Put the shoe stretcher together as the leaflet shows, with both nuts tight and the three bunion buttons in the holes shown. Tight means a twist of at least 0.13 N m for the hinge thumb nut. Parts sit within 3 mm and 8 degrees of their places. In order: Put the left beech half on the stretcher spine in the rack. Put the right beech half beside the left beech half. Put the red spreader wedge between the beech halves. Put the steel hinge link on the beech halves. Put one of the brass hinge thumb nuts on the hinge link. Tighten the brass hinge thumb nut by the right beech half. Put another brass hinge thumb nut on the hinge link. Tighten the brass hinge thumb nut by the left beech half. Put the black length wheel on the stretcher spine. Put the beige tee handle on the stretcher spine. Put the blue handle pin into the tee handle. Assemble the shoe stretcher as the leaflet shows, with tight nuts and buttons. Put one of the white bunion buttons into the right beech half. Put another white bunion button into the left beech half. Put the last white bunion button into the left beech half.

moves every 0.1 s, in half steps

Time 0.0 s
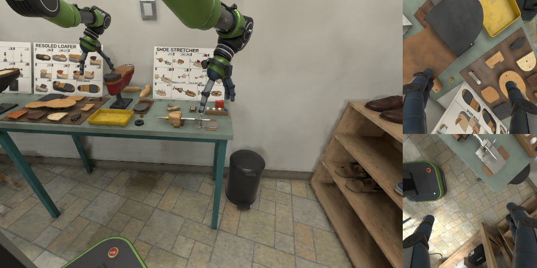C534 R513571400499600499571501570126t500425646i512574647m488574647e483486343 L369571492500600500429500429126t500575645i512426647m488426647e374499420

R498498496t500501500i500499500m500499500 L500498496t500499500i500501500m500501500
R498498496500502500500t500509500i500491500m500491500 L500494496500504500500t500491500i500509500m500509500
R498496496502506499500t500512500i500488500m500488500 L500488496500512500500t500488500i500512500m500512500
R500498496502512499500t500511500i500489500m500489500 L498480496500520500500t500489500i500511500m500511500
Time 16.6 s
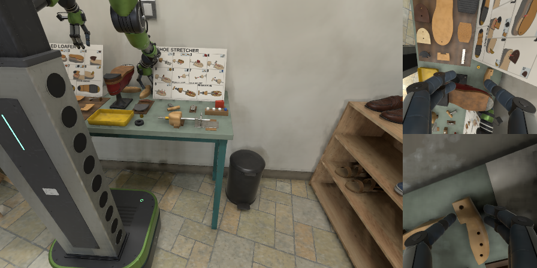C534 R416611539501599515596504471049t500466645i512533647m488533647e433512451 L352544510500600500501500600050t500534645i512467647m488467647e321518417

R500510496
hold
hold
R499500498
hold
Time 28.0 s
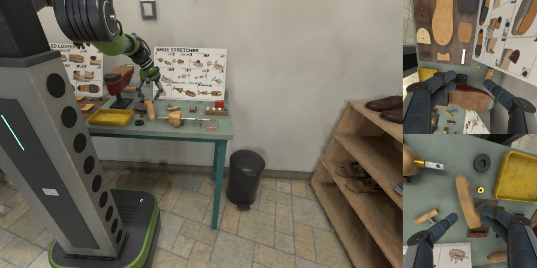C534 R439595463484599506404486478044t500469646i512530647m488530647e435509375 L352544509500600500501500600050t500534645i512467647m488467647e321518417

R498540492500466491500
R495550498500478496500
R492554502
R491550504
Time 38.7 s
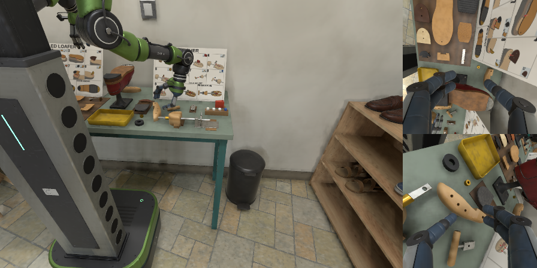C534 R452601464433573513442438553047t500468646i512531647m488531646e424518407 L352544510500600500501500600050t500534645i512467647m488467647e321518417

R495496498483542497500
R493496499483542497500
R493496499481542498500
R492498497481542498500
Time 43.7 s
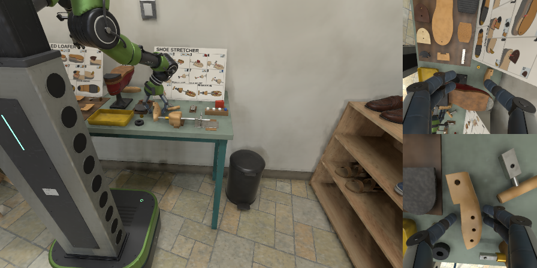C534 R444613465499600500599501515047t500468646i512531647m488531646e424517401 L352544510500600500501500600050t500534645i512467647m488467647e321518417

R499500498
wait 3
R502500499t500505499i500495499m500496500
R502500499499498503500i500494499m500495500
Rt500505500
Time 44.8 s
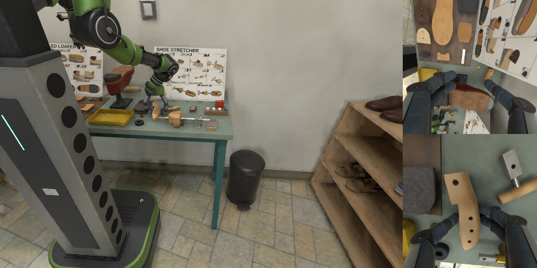C534 R444613465498600500599502516033t500475646i512524647m488525647e424517402 L352544509500600500501500600050t500534645i512467647m488467647e321518417

Rt500505499i500497499m500496499
Rt500515494i500489496m500488496
Rt500525489i500481493m500479493
Rt500527488i500479492m500477492
Ri500478492
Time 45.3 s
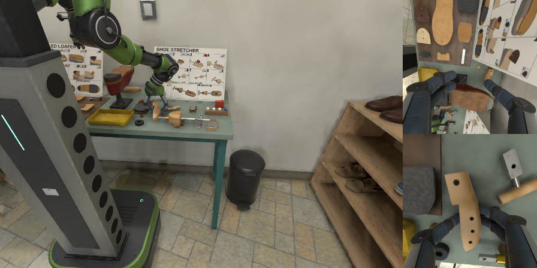C534 R444613465498600500599502516029t500478644i512523646m488524646e424517402 L352544510500600500501500600050t500534645i512467647m488467647e321518417

hold
Rm500477492
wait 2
R500488500
R501476502
R501460502
R501452502
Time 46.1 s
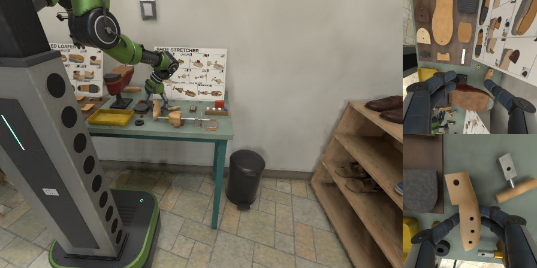C534 R444610465498600500599502516029t500478644i512523646m488524646e424517401 L352544510500600500501500600050t500534645i512467647m488467647e321518417

R504446500503492497500
R511446499503482492500
R520452495505474491500
R530460488504470489500
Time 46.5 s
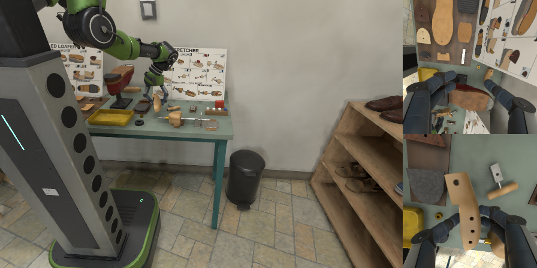C534 R446600465502600502597498524029t500478644i512523646m488524646e422516398 L352544509500600500501500600050t500534645i512467647m488467647e321518417

R537468485504470489500
R541474483504468489500
R543480484504468489500
R543486484507468490500
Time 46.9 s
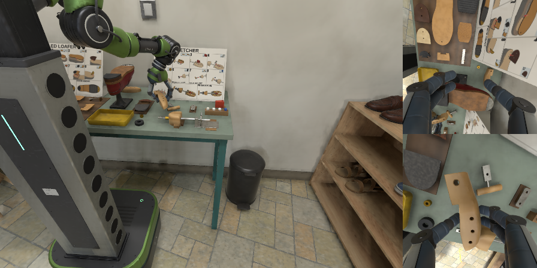C534 R453596463507600506590491543029t500478644i512523646m488524646e420516397 L352544509500600500501500600050t500534645i512467647m488467647e321518417

R547490483507470490500
R551492481507470490500
R554492479507470490500
R555494481505468491500
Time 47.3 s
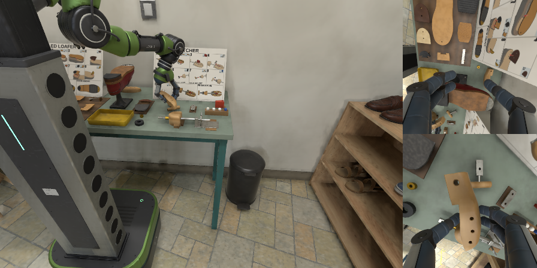C534 R463594460511599512580484558029t500478644i512523646m488524646e418516398 L352544509500600500501500600050t500534645i512467647m488467647e321518417

R557496480503468492500
R561498480502468495500
R564498481501468497500
R567498482501468497500
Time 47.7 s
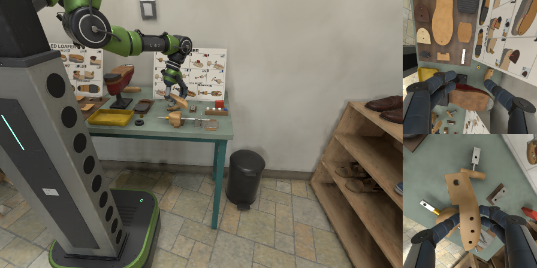C534 R474594456511598516566481573029t500478644i512523646m488524646e418516403 L352544509500600500501500600050t500534645i512467647m488467647e321518417

R566498480499468498500
R568498480496468500500
R566496480494470501500
R567494482492470502500
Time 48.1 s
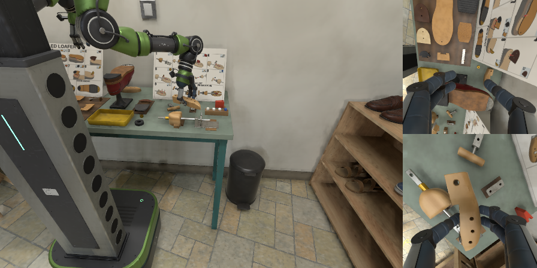C534 R486594453507598517550482585029t500478644i512522646m488524646e423518409 L352544509500600500501500600050t500534645i512467647m488467647e321518417

R567496482490472502500
R567496482491472504500
R566498485490472502500
R564500486490470502500
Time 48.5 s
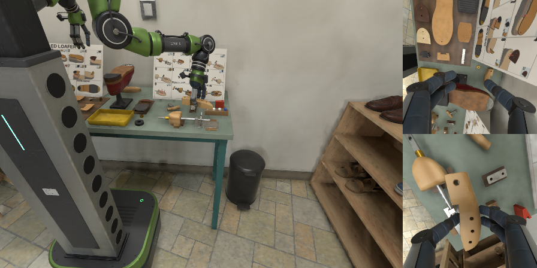C534 R498593450502599513534487593029t500478644i512522646m488524646e431518415 L352544510500600500501500600050t500534645i512467647m488467647e321518417

R564506486489472501500
R566510485489472501500
R559514486489476501500
R553516486491478500500
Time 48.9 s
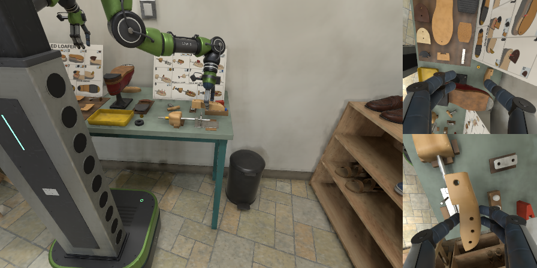C534 R510595448499600506518494598029t500478644i512522646m488524646e441518420 L352544510500600500501500600050t500534645i512467647m488467647e321518417

R541514490493482499500t500524490m500476491
R531510490493486499500
R517504494
R507500497
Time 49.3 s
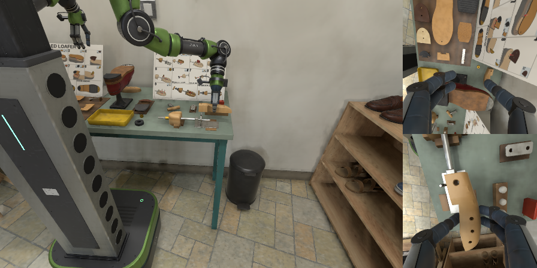C534 R516598446498600502509498600029t500477644i512522646m488524646e446517423 L352544509500600500501500600050t500534645i512467647m488467647e321518417

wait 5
R497498499
hold
hold
hold
R497500497500498500500
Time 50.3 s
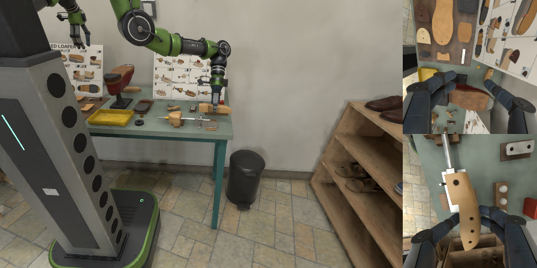C534 R517598446499600502509499600029t500477644i512522646m488524646e446517423 L352544509500600500501500600050t500534645i512467647m488467647e321518417

R497502497
R497504497
R499504498
hold
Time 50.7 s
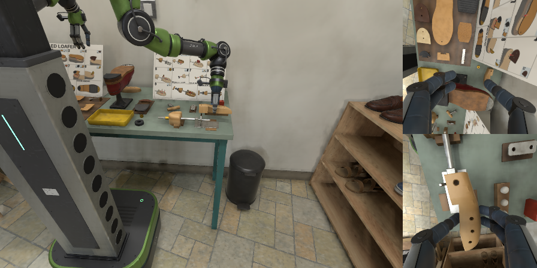C534 R516599446499600501508499600029t500477644i512522646m488524646e446517423 L352544509500600500501500600050t500534645i512467647m488467647e321518417

R499502498
R499502498
R499504498
R500504500
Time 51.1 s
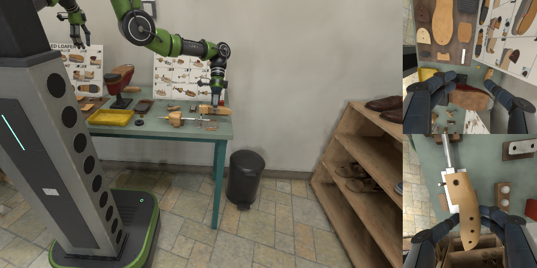C534 R516600446499600501508499600029t500477644i512522646m488524646e446517423 L352544509500600500501500600050t500534645i512467647m488467647e321518417

hold
R499502498
R499504498
R497506499
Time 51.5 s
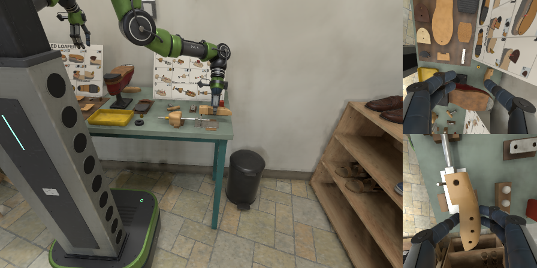C534 R517601446499600502508499600029t500477644i512522646m488524646e447517424 L352544509500600500501500600050t500534645i512467647m488467647e321518417

R497508499
R497508499
R499508498
R499506498
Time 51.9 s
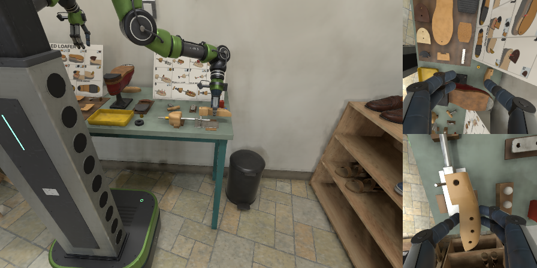C534 R516603446499600501508499600029t500477644i512522646m488524646e447517424 L352544509500600500501500600050t500534645i512467647m488467647e321518417

R499506498
R499508498
R499510498
R499510498
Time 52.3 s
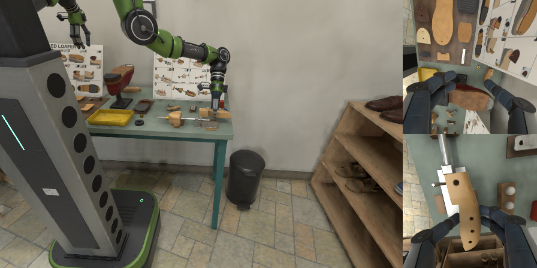C534 R517605446499600501508499600029t500477644i512522646m488524646e448517424 L352544509500600500501500600050t500534645i512467647m488467647e321518417

R499510498
R499510498
R499508498
R497508499
